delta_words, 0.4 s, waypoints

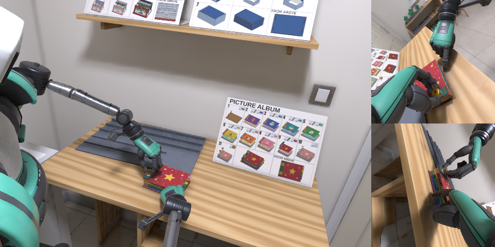R 11 679 672, 27 90 35, -43 -22 87, 0, tips 33 78 94, 29 110 121, 6 40 64, -10 37 59, -22 37 54. L -92 614 794, 3 100 1, -93 2 37, 14, tips 16 -33 124, 24 -63 126, 6 -61 125, -10 -41 58, -21 -40 53. Base. Camera 679, 3 45 89, 100 -8 0

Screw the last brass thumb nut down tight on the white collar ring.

R away 1 tipaway 0t500500500i500499501m500500500r500500500l500500500 L right 2 down 1 away 1 cw 41 tipleft 1 close 13t500478492i497514496m500509496r500499498l500498498 B500500500
